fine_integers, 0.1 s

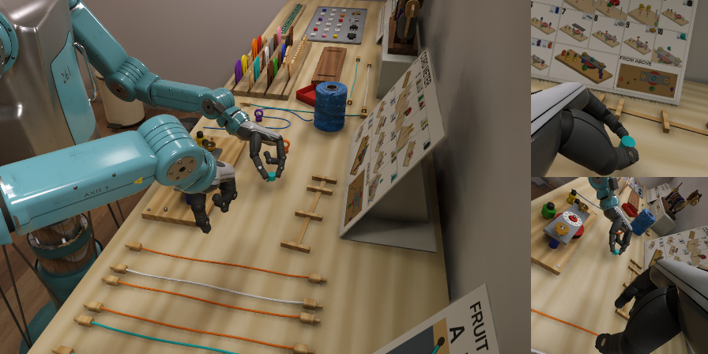R 390 -340 152, 0 0 -100, 62 79 0, 25, tips 15 19 124, 15 75 125, 7 43 74. L 535 -88 42, 0 -78 -62, -100 0 0, 6, tips 15 -31 124, 16 -60 125, 7 -44 68. Base. Camera 376 -909 643, 14 79 -59, 98 -18 -1
38961,-34022,15250,-10233,-29651,-41,2494,1521,1900,12424,1535,7479,12522,663,4310,7436,53480,-8791,4245,16866,-16832,8144,605,1530,-3089,12434,1593,-5998,12505,657,-4389,6846,0,0,0

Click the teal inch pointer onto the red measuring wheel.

38952,-34021,15246,-10233,-29650,-46,2468,1508,1890,12423,1541,7419,12519,665,4312,7448,53480,-8786,4161,16879,-16837,8140,0,1582,-3446,12362,1636,-5667,12409,649,-4383,6858,-19,-3,-2
